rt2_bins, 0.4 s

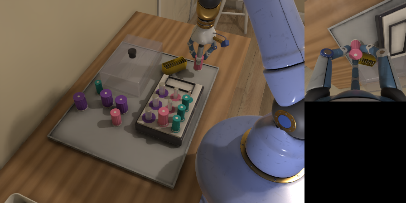R 399 -326 107, 0 0 -100, 69 73 0, 27, tips 0 -21 146, 19 11 146, -18 11 146. Base. Camera 144 424 780, 34 -54 -77, -85 -52 -1

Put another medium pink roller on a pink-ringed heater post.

0 128 135 134 128 128 126 234 128 128 128 128 128 128 127 128 128 128 128 128
